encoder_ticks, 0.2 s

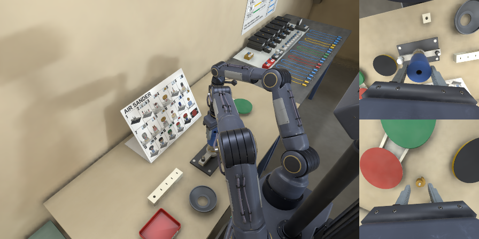R joints 18 44 3 60 -23 72 -50, 579 -404 62, 0 0 -100, -65 76 0, 46. L joints -49 43 -2 76 -13 76 35, 406 -116 173, 0 0 -100, 29 96 0, 58. Torso joints 480. Base. Camera 89 508 969, 44 -54 -72, -77 -63 -1
2253,2550,2084,2726,1789,2865,1480,46,1496,2541,2024,2908,1905,2914,2443,58,480,0,0,2048

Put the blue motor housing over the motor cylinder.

2254,2551,2084,2725,1789,2865,1479,46,1488,2545,2015,2908,1912,2910,2482,46,480,0,0,2048
